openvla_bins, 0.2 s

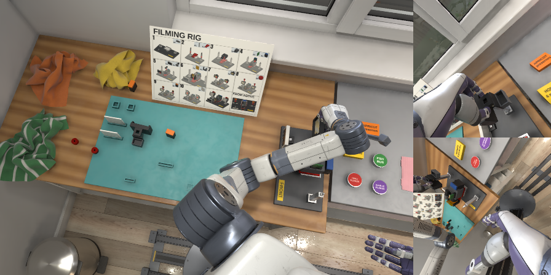R 458 282 812, -94 -33 7, 4 8 100, 96, tips 15 -12 123, 21 106 124, 4 106 125, -13 107 122, -28 104 102. L 400 -41 1028, -6 29 96, -17 94 -29, 12, tips 15 -29 124, 16 -66 125, 7 -45 62, -10 -42 56, -22 -42 51. Base. Camera 1139, 0 -31 -95

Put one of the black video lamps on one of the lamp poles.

128 128 128 128 128 128 255 128 128 128 128 128 128 128 128 128 128 128 128 128 128 128 128 129 130 128 128 128 0 128 128 128 128 128 128 128 128 128 128 127 127 128 128 128 128 128 128
